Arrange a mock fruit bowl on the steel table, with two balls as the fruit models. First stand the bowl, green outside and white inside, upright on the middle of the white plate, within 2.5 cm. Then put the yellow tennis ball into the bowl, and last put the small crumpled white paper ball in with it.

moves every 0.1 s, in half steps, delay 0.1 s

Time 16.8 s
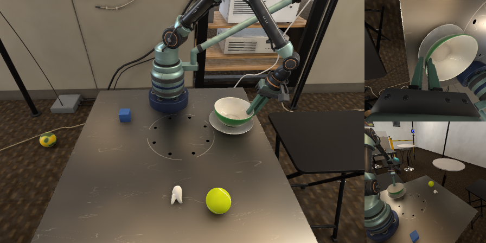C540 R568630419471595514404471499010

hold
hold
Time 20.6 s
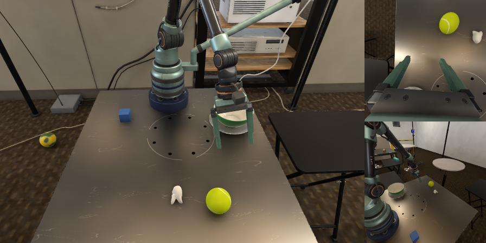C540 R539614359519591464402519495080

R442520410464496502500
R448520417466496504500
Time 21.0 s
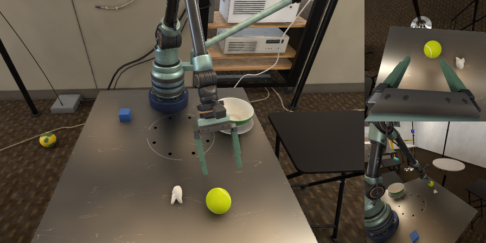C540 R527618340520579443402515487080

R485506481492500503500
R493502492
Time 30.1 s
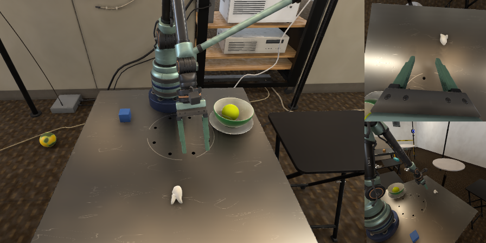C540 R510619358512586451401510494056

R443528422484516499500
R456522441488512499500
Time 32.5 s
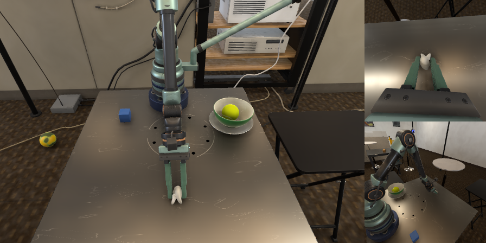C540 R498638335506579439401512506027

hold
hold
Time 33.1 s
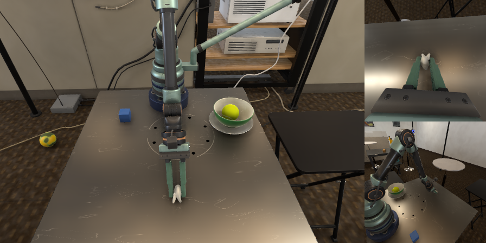C540 R499637336506579439401512506023

R542458551512488501500
R553462569514484503500
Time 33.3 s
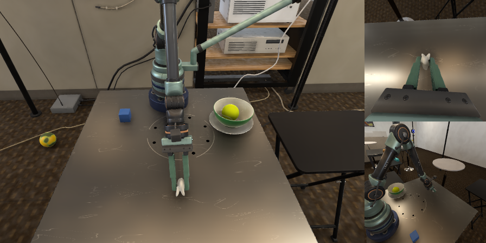C540 R502632340507581442401511503023

R561472578516482503500
R566476582516480503500
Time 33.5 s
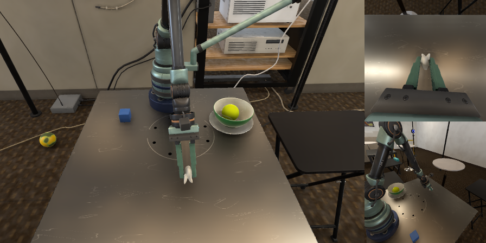C540 R508629348510584447401510497023

R566474582516478503500
R566474582516476505500
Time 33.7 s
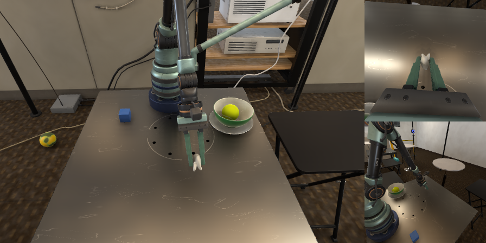C540 R514626356513587453401509490023

R568474584516474505500
R568474586517474507500
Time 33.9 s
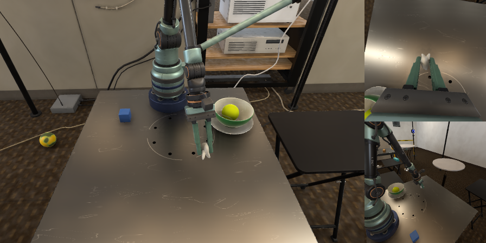C540 R521623365515590459402508481023

R568476586517472507500
R568476584515470507500
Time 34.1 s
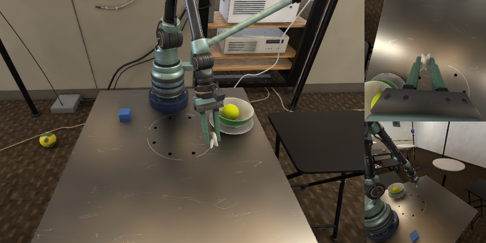C540 R527620374516593466404507472023

R568476584515470509500
R568478584515468509500
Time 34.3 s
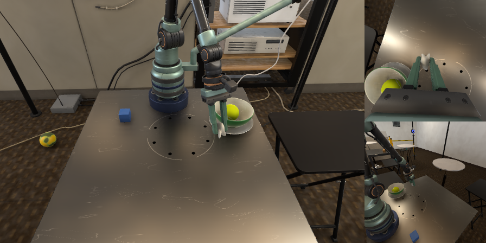C540 R534617383517595473408506461023

R566480582513468509500
R564482580513468509500
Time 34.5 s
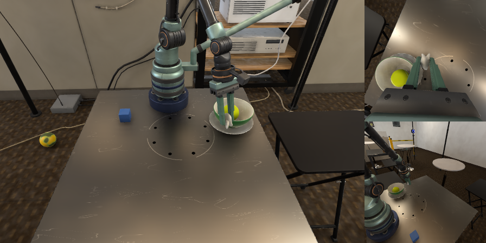C540 R540615392516597480413505451023

R561486578511468511500
R557494578511470511500
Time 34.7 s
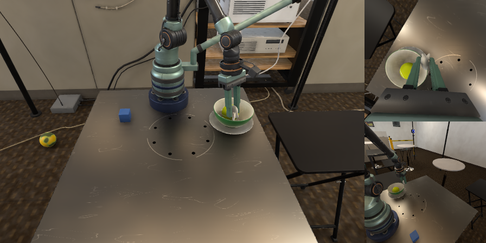C540 R547613400514598486419504441023

R553502573509472511500
R542508555507478508500
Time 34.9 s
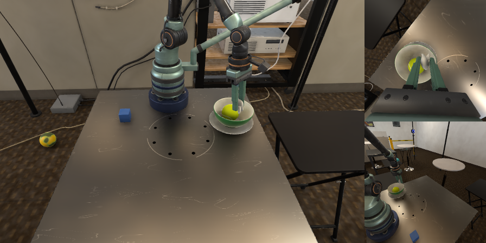C540 R552613408511599491426503433023

R527512536504486506500
R513508519
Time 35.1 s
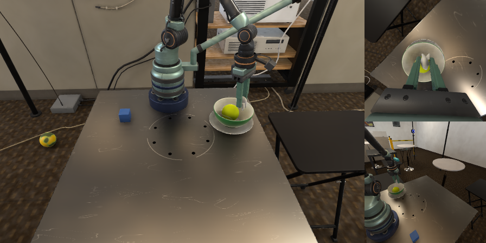C540 R556614413509599494431502427023

hold
hold
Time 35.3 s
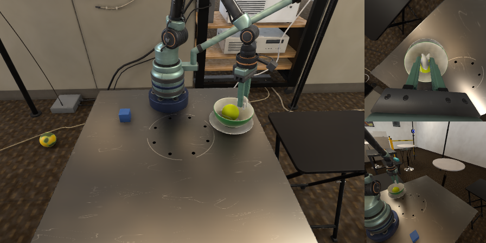C540 R557615414508600495432502426023

R502500502
R500502500
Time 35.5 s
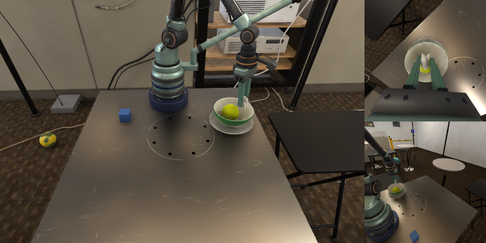C540 R557615414508600495432502426023

R491510493500504498500
R485518485500506500500
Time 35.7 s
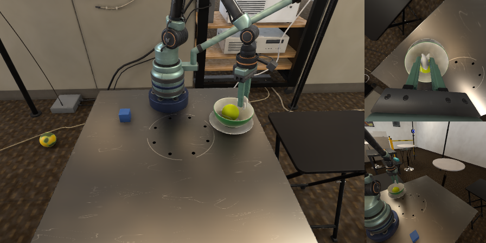C540 R557615414509599495432502427023

R489530483500506500500
R495540484500506500500
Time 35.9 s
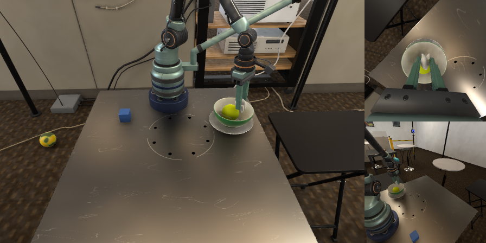C540 R555617412509599494430502428023

R501540490
R506532494
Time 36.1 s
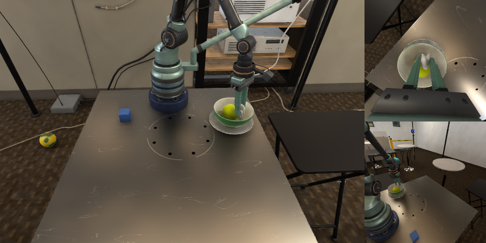C540 R555622411508599494429502430023

R504516496
R500504498
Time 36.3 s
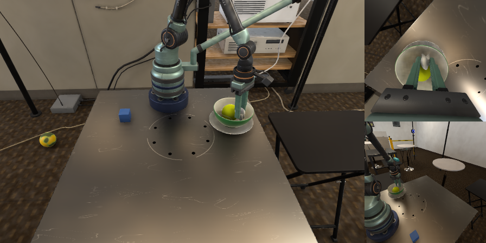C540 R555625410508599494429502430023

hold
hold
R500500500500500500511
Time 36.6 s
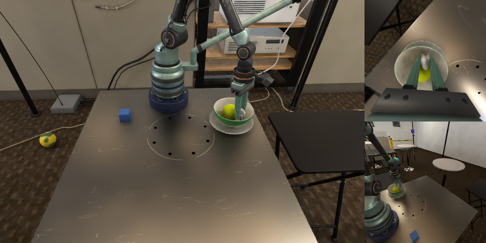C540 R555625410508599494429502430023

hold
hold
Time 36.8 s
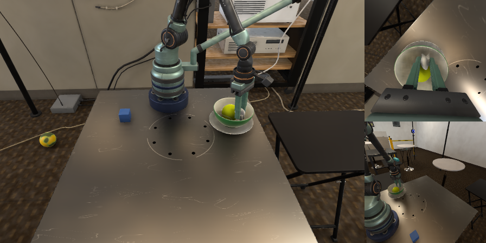C540 R555625410508599494429502430031

hold
R500498500
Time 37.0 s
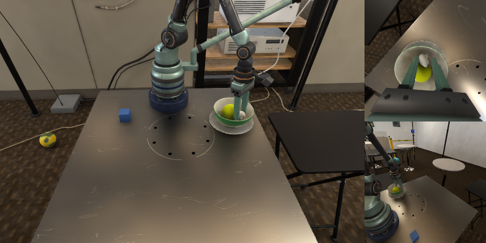C540 R555625410508599494429502430034

R498484502
R498464502500500500509
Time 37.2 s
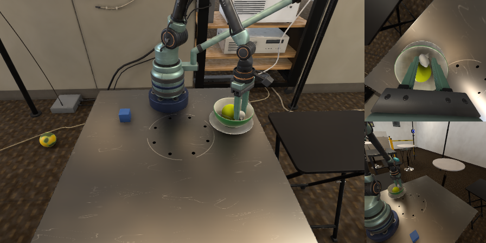C540 R555625410508599494429502430034

R498434502498500498500
R496410502498500496527
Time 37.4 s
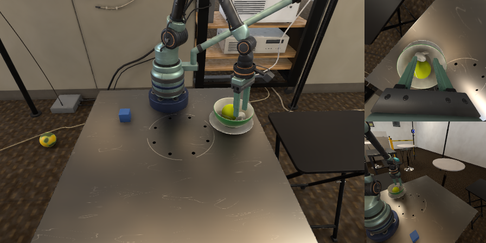C540 R555620410509599494429502430043

R494400502496500494500
R496402502493500492510
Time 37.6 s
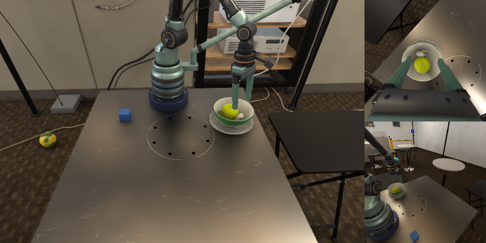C540 R555609411511599493429502430070

R498424502495500492500
R498452502498500496500
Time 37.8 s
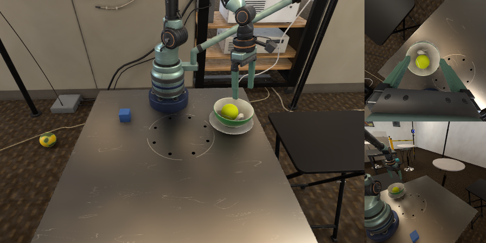C540 R554599411514598490429503430080

R498476500
R500494500500500500500
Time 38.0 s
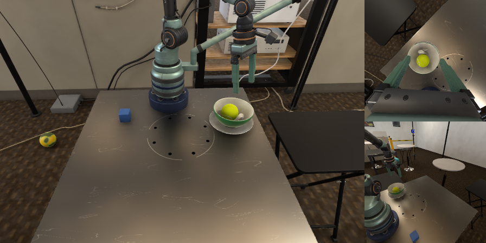C540 R554594411515598489429504430080

hold
hold
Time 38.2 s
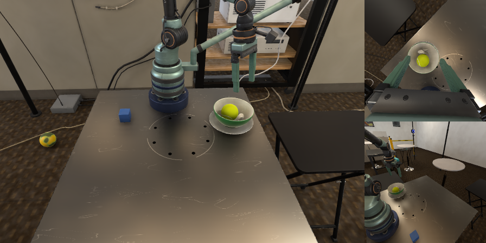C540 R554594411515598489429504430080

hold
hold
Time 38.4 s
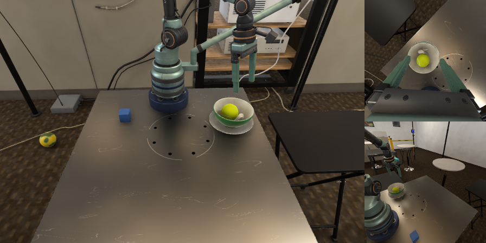C540 R554594411515598489429504430080

hold
hold
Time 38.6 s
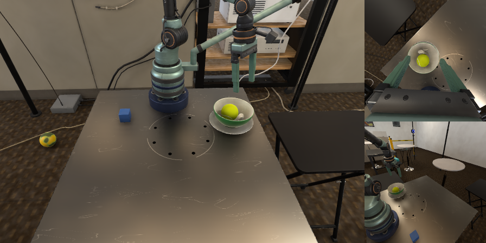C540 R554594411515598489429504430080

hold
hold
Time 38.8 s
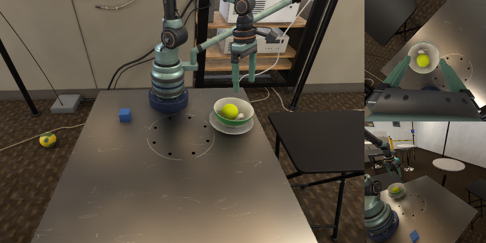C540 R554594411515598489429504430080

hold
hold
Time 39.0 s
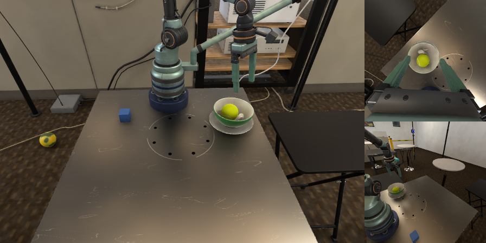C540 R554594411515598489429504430080

done
